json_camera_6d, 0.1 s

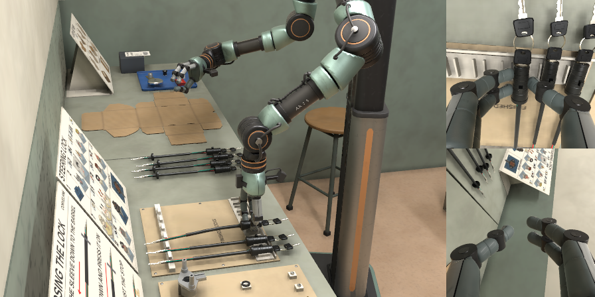R -153 -216 1963, -53 52 -67, 0 -79 -62, 16, tips 0 -17 145, 12 16 147, -12 16 147. L 71 181 1453, 0 91 41, 23 40 -89, 15, tips 0 17 145, 12 -16 145, -12 -16 145. Base. Camera 804, 1 -91 -41
{"right": {"position": [-0.153, -0.216, 1.963], "rotation": [0.847, 0.324, -0.420, -0.003, -0.788, -0.615], "gripper": 0.016, "thumb": [0.000, -0.017, 0.145], "index": [0.012, 0.016, 0.147], "middle": [-0.012, 0.016, 0.147]}, "left": {"position": [0.071, 0.181, 1.453], "rotation": [0.973, -0.092, 0.214, 0.233, 0.399, -0.887], "gripper": 0.015, "thumb": [0.000, 0.017, 0.145], "index": [0.012, -0.016, 0.145], "middle": [-0.012, -0.016, 0.145]}, "base": [0.000, 0.000, 0.000]}

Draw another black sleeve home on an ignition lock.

{"right": {"position": [-0.153, -0.216, 1.963], "rotation": [0.847, 0.324, -0.420, -0.002, -0.789, -0.614], "gripper": 0.016, "thumb": [0.000, -0.017, 0.145], "index": [0.012, 0.016, 0.147], "middle": [-0.012, 0.016, 0.146]}, "left": {"position": [0.073, 0.190, 1.458], "rotation": [0.973, -0.090, 0.214, 0.232, 0.397, -0.888], "gripper": 0.001, "thumb": [0.000, -0.004, 0.136], "index": [0.012, 0.000, 0.139], "middle": [-0.012, 0.001, 0.138]}, "base": [0.000, 0.000, 0.000]}
